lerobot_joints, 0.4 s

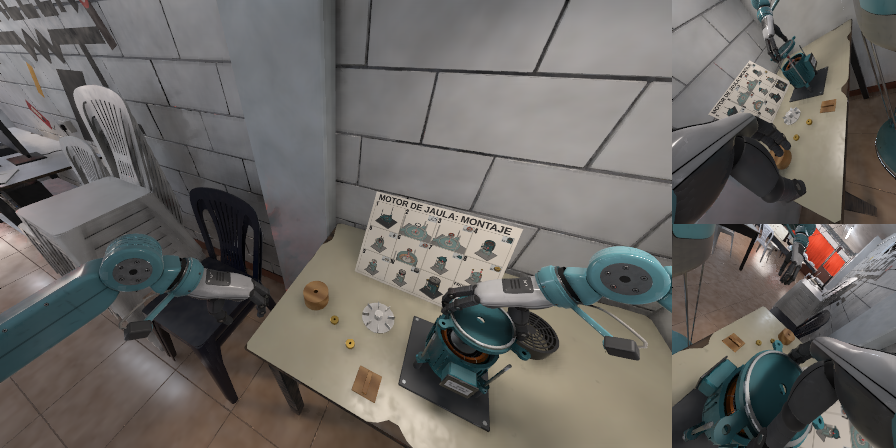R joints 1 88 -11 126 99 -47 -34, 350 -302 993, 0 0 -100, 48 88 0, 96, tips 15 -20 119, 21 112 121, 4 111 123. L joints 39 55 -39 122 79 -70 -21, 388 181 986, 0 0 -100, -33 94 0, 48, tips 15 -16 125, 24 -78 125, 6 -79 126. Torso joints 364. Base. Camera 135 -3 1432, 77 -3 -63, -4 -100 0
{"right_j1.pos": 1.4, "right_j2.pos": 87.7, "right_j3.pos": -11.3, "right_j4.pos": 125.6, "right_j5.pos": 99.5, "right_j6.pos": -46.8, "right_j7.pos": -34.4, "right_grip.pos": 100, "right_thumb_x.pos": 15.1, "right_thumb_y.pos": -20.3, "right_thumb_z.pos": 119.0, "right_index_x.pos": 21.2, "right_index_y.pos": 111.6, "right_index_z.pos": 121.2, "right_middle_x.pos": 4.5, "right_middle_y.pos": 111.0, "right_middle_z.pos": 123.2, "left_j1.pos": 38.9, "left_j2.pos": 55.2, "left_j3.pos": -39.3, "left_j4.pos": 122.3, "left_j5.pos": 78.7, "left_j6.pos": -69.9, "left_j7.pos": -21.0, "left_grip.pos": 50, "left_thumb_x.pos": 14.8, "left_thumb_y.pos": -15.8, "left_thumb_z.pos": 124.5, "left_index_x.pos": 23.7, "left_index_y.pos": -78.1, "left_index_z.pos": 125.3, "left_middle_x.pos": 6.0, "left_middle_y.pos": -78.5, "left_middle_z.pos": 125.7, "t1.pos": 364.3, "forward.pos": 0.0, "left.pos": 0.0, "turn_left.pos": 0.0}

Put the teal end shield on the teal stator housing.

{"right_j1.pos": 0.4, "right_j2.pos": 88.5, "right_j3.pos": -11.9, "right_j4.pos": 126.4, "right_j5.pos": 98.2, "right_j6.pos": -44.3, "right_j7.pos": -33.3, "right_grip.pos": 100, "right_thumb_x.pos": 14.0, "right_thumb_y.pos": 6.6, "right_thumb_z.pos": 125.0, "right_index_x.pos": 18.5, "right_index_y.pos": 85.8, "right_index_z.pos": 127.1, "right_middle_x.pos": 6.3, "right_middle_y.pos": 98.9, "right_middle_z.pos": 125.0, "left_j1.pos": 38.9, "left_j2.pos": 55.2, "left_j3.pos": -39.3, "left_j4.pos": 122.3, "left_j5.pos": 78.7, "left_j6.pos": -69.8, "left_j7.pos": -21.1, "left_grip.pos": 50, "left_thumb_x.pos": 15.0, "left_thumb_y.pos": -15.5, "left_thumb_z.pos": 124.5, "left_index_x.pos": 23.5, "left_index_y.pos": -78.0, "left_index_z.pos": 125.6, "left_middle_x.pos": 5.9, "left_middle_y.pos": -78.7, "left_middle_z.pos": 125.8, "t1.pos": 364.4, "forward.pos": 0.0, "left.pos": -0.1, "turn_left.pos": 0.0}
